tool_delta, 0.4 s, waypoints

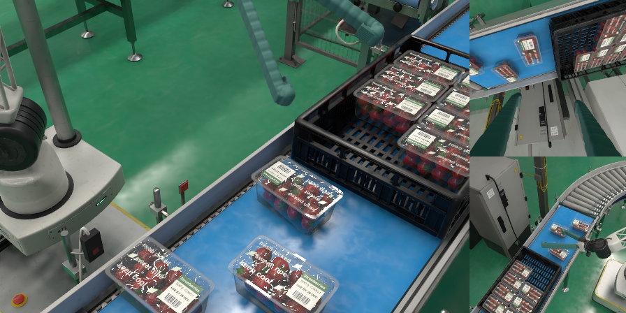R 171 505 782, 59 50 -64, 80 -22 56, 190. Camera 856, -1 68 73, 100 1 0

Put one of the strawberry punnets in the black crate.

R541477522520530536500
